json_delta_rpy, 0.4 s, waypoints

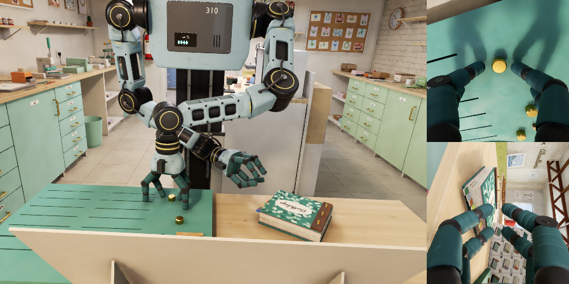R 299 187 70, 68 73 -12, 7 10 99, 9, tips 18 -13 131, 19 13 131, -19 13 131, -19 -13 131. L 382 -60 39, 0 0 -100, 28 96 0, 32, tips 18 24 131, 19 -24 131, -19 -56 131, -19 55 131. Base. Camera 1062 40 441, -94 2 -33, 0 100 4

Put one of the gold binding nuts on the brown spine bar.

{"right": {"position": {"x": -0.1, "y": 0.1, "z": 0.0}, "grip": 0.09, "thumb": {"thumb_x": 0.0, "thumb_y": -0.1, "thumb_z": 0.0}, "index": {"index_x": 0.0, "index_y": -0.2, "index_z": 0.1}, "middle": {"middle_x": 0.0, "middle_y": -0.4, "middle_z": -0.4}, "ring": {"ring_x": 0.0, "ring_y": -0.1, "ring_z": 0.0}}, "left": {"position": {"x": 0.1, "y": 0.6, "z": -2.9}, "grip": 0.29, "thumb": {"thumb_x": 0.0, "thumb_y": 0.1, "thumb_z": 0.0}, "index": {"index_x": 0.0, "index_y": -0.5, "index_z": 0.3}, "middle": {"middle_x": 0.0, "middle_y": 0.0, "middle_z": 0.3}, "ring": {"ring_x": 0.0, "ring_y": -0.4, "ring_z": 0.1}}, "base": {"forward": 0.1, "left": -0.2, "turn_left": 0.0}}
